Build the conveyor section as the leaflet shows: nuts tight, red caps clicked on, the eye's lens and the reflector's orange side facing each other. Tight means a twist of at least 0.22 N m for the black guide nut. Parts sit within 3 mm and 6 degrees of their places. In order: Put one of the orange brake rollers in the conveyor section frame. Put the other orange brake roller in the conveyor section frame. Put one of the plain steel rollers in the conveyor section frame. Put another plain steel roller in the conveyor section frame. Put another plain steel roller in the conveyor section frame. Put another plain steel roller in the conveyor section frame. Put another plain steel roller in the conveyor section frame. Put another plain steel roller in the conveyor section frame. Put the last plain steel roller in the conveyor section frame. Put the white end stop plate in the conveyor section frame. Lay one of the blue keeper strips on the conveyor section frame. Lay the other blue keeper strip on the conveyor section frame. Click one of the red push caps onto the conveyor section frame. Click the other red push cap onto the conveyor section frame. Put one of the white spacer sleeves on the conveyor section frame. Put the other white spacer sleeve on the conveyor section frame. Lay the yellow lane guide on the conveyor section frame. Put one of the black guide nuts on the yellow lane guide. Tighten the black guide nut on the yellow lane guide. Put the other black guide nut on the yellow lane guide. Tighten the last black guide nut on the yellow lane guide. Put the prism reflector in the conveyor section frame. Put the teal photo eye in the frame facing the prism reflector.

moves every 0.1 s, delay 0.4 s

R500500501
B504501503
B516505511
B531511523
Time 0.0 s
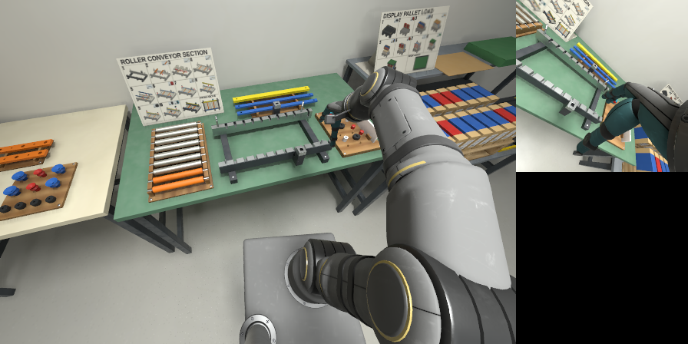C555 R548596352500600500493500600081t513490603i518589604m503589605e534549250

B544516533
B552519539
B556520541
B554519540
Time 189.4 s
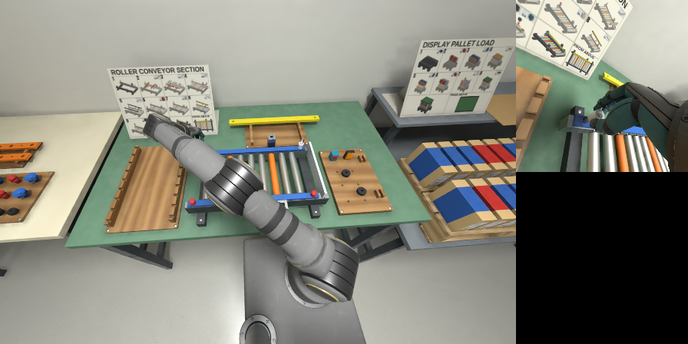C555 R440637375500600503543498590012t512527604i520551605m505552605e488578296

hold
hold
hold
hold
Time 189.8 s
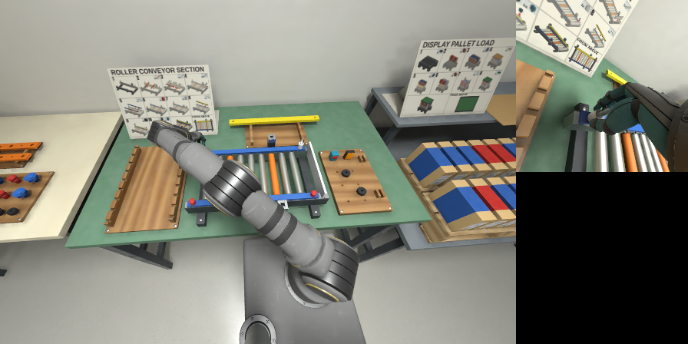C555 R440642375500600503543498590012t512527604i520551605m505552605e487580296

Rt501507498i500497499m500497498
Rt499500500i500499500m500499500
Rt500499500i500501500m500501500
Rt500498500i500502500m500502500
Rt500498500i500503500m500503500
Rt500498500i500503500m500503500
Rt500492500i500508500m500508500
R501499501t501489500i500511500m500511500
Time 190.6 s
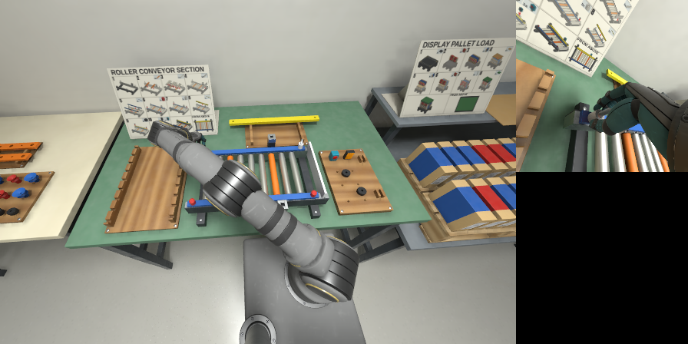C555 R440643375500600503543498590015t512525605i520552605m505553605e487580296

hold
Ri500506500
hold
hold
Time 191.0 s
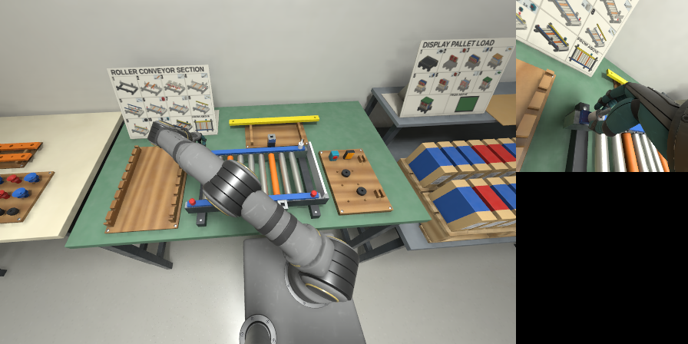C555 R440643375500600503543498590020t512523605i520555605m505556605e487580296

hold
hold
R501495500
R501487500
R503476501
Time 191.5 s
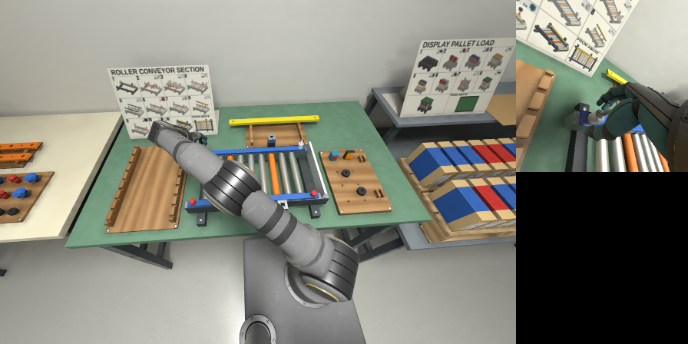C555 R440643375500600503543498590040t513513605i520566605m505566605e487580296

R505467504
R515463512501498500500
R529463523501495500500
R544469534502491499500
R555478543502490499500
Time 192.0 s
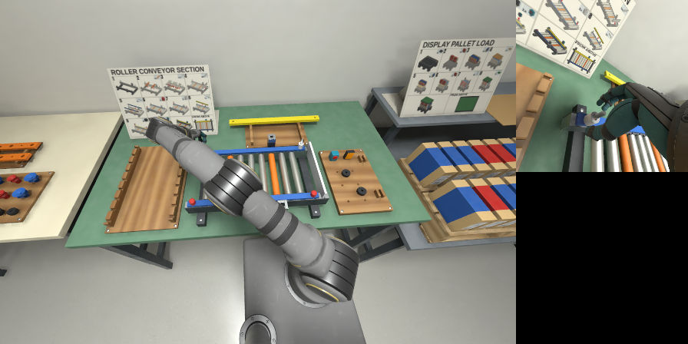C555 R440638375500600503543498590041t513513605i520566605m505566605e487579296

R559489547503489499500
R561498548503489499500
R562504548503488499500
R562508548503488499500
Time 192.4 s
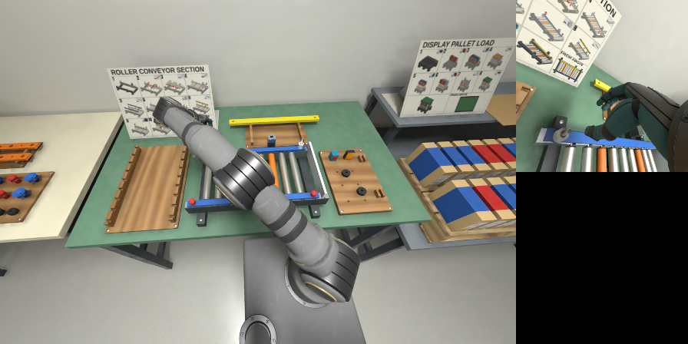C555 R449627383500600504538496593041t513513605i520566605m505566605e493573297

R562512548503488499500
R561515548503489499500
R561518547504489500500
R560520547504489500500
